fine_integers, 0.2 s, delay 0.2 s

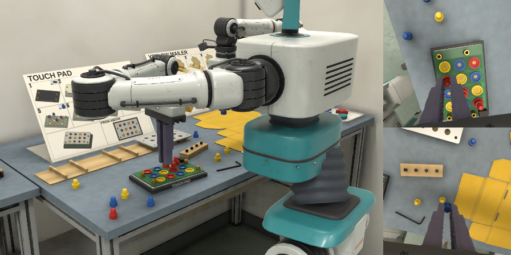R 359 -139 975, 0 -1 -100, 0 -100 1, 12. L 326 189 899, 0 1 -100, 97 -23 -1, 12. Base. Camera -446 1027 1354, 60 -74 -30, -78 -63 0
35850,-13876,97522,31364,-74,27,1188,32626,18906,89892,-24543,-19497,4,1229,0,0,0

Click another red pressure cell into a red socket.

35844,-13850,97524,31368,-72,25,22,32054,17751,87963,-24611,-19551,2,25,-7,1,3
